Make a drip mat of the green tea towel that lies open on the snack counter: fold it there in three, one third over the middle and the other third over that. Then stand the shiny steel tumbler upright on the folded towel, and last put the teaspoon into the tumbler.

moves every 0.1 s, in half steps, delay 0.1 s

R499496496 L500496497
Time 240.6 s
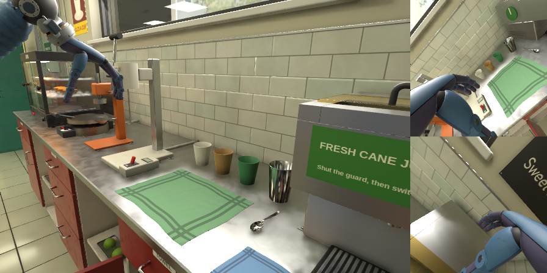C516 R609478368500600500571500570116t515473639i523611642m506611642r489611637e581522279 L425519413500600500429500430116t515527639i523389642m506389642r489389637e304531387

hold
Le507514505
Le512522508
R502498496 Le514528509
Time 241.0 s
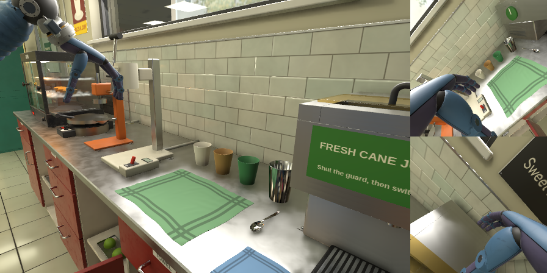C516 R609478368500600500571500570116t515473639i523611642m506611642r489611637e581522279 L425519413500600500429500430116t515527639i523389642m506389642r489389637e306533388

Le517524509
Le518530511
R499496496 Le522534512
Le525534512
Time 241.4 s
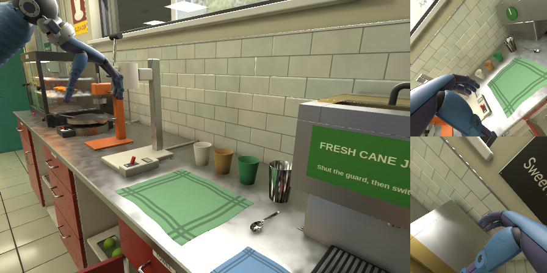C516 R609478368500600500571500570116t515473639i523611642m506611642r489611637e581522279 L425519413500600500429500430116t515527639i523389642m506389642r489388637e310538390

Le525536512
Le532542514
Le532542514
hold
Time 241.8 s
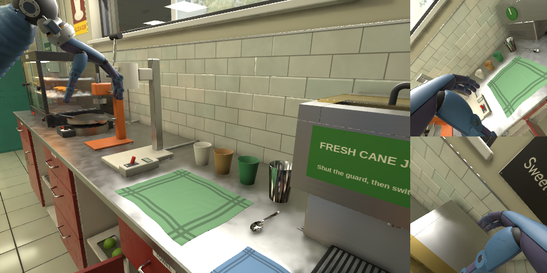C516 R609478368500600500571500570116t515473639i523611642m506611642r489611637e581522279 L425519413500600500429500430116t515527639i523389642m506389642r489388637e316546393

hold
hold
hold
hold
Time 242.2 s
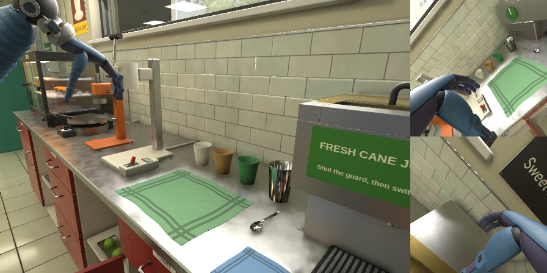C516 R609478368500600500571500570116t515473639i523611642m506611642r489611637e581522279 L425519413500600500429500430116t515527639i523389642m506389642r489388637e316546393

hold
Lm500501500
Li497500500m499515500r500510501
Li495500500m498550484r499546493
Li493500500m500571453r500570467
Li495500500m502556446r502565441
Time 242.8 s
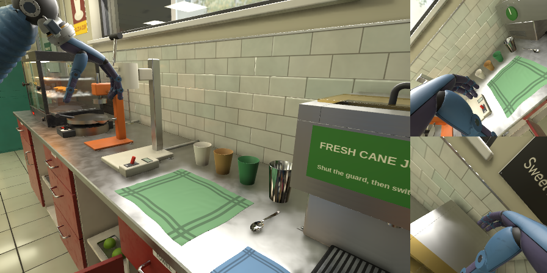C516 R609478368500600500571500570116t515473639i523611642m506611642r489611637e581522279 L425519413500600500429500430097t515527639i518389642m504441625r489435629e316546393

Lr502534447
Lm501505486
Lm500501492
Lm500500494r500499493
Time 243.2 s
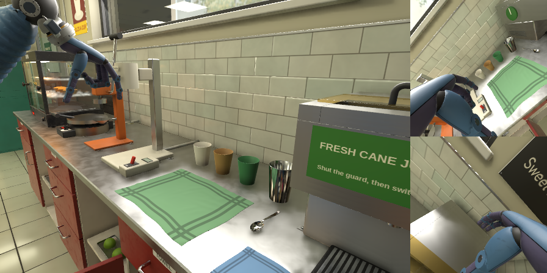C516 R609478368500600500571500570116t515473639i523611642m506611642r489611637e581522279 L425519413500600500429500430085t515527639i515389642m506466585r491469576e316546393

Rm500499500
Ri497500500m499482499r500490501
Ri495500500m498446483r499454493
Ri493500500m500432456r500430467
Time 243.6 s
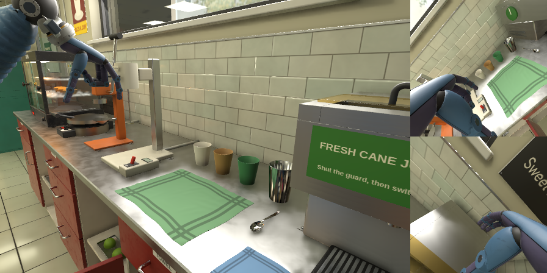C516 R609478368500600500571500570111t515473639i520611642m505588640r489595638e581522279 L425519413500600500429500430085t515527639i515389642m507466581r491468570e316546393

Ri495500500m502447443r502435441
Rm502477463r502466447
Rm501495485r501491467
Rm500499493r501499488
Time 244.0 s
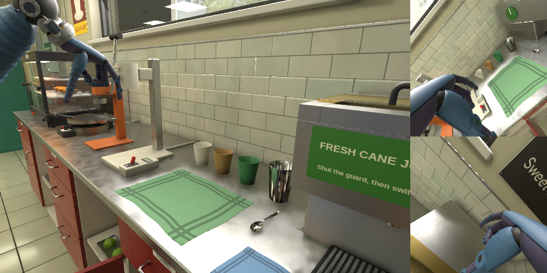C516 R609478368500600500571500570085t515473639i515611642m506535587r491531576e581522279 L425519413500600500429500430085t515527639i515389642m507466581r491468570e316546393

Rr501500494
R487496501500498500500t500504501i500496500 L504500499500504500500t500497501i500504500
R464496508501494499500t500507502i500493500e504494496 L508506503503510500500t500494502i500507500e496508496
R435496518502488496500t500510502i500490500e512484484 L512514510503518500500t500491502i500510500e490506492
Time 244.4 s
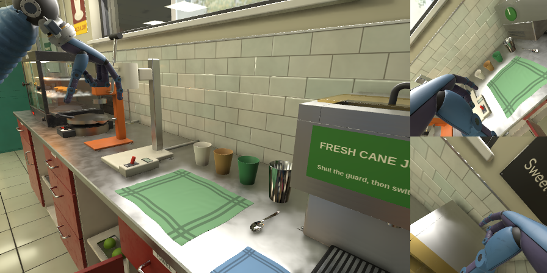C516 R606478370500600500570500572080t515476639i515607642m506535581r492531571e581522279 L426520414500600500426500432080t515525640i515393642m507466581r491468570e316546393

R413494523502484496500t500511502i500490500e515474481 L516520518503526500500t500489502i500510500e489510491
R398494528501480499500t500509504i500489500e511466485 L520524522501530499500t500490503i500511500
R394496532501480499500t500511501i500489500e508460488 L522526524503530497500t500489501i500511500
R395496533503480497500t500511500i500489500e508452485 L522526524504530499500t500488500i500511500
